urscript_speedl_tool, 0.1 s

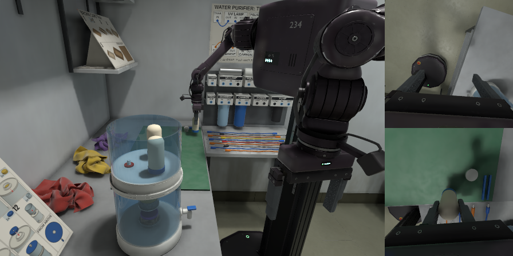R 36 457 1281, 0 100 0, -5 0 100, 41. L 209 275 321, 0 100 0, -98 0 -19, 110. Base. Camera 1322, 1 36 93, 100 -3 0

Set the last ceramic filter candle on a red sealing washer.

speedl(in_tool([0.003, -0.005, -0.014, 0.00, 0.00, 0.00]), a=5) # right
rq_move(182) # right
speedl(in_tool([0.000, 0.000, 0.000, 0.00, 0.00, 0.00]), a=5) # left
rq_move(0) # left
set_base([0.000, 0.000, 0.00])
